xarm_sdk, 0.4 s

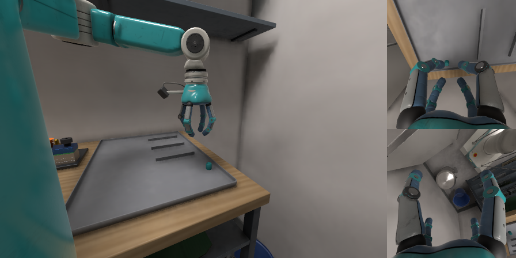R 448 -181 1042, 0 0 -100, 0 100 0, 126, tips 0 -73 123, 72 0 123, 0 72 123, -72 0 123. L 403 375 1003, 1 0 -100, -37 93 0, 38, tips 0 26 123, 26 0 123, 0 -26 123, -25 0 123. Base. Head 50 15. Camera 137 71 1116, 62 74 -26, 77 -64 0
right.set_servo_cartesian([447.5, -180.7, 1042.5, 180.0, -0.1, 180.0])
right.set_gripper_position(850)
right.move_thumb(0.0, -72.6, 123.2)
right.move_index(72.4, 0.0, 123.3)
right.move_middle(0.0, 72.4, 123.3)
right.move_ring(-72.4, 0.0, 123.3)
left.set_servo_cartesian([403.1, 375.4, 1003.5, -179.7, 0.4, -158.3])
left.set_gripper_position(256)
left.move_thumb(0.0, 25.5, 122.8)
left.move_index(26.0, 0.0, 122.8)
left.move_middle(0.0, -25.8, 123.0)
left.move_ring(-25.4, 0.0, 122.6)
base.move(0.0, 0.0, 0.0)
head.move(49.9, 15.0)

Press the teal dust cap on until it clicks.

right.set_servo_cartesian([447.6, -180.4, 1042.5, 180.0, -0.2, 180.0])
right.move_thumb(0.0, -72.5, 123.2)
right.move_index(72.3, 0.0, 123.3)
right.move_middle(0.0, 72.3, 123.3)
left.set_servo_cartesian([428.7, 345.4, 953.8, -179.5, 0.4, -152.0])
left.set_gripper_position(258)
left.move_thumb(0.0, 25.3, 122.8)
left.move_index(26.1, 0.0, 122.8)
left.move_middle(0.0, -26.1, 122.9)
left.move_ring(-25.1, 0.0, 122.5)
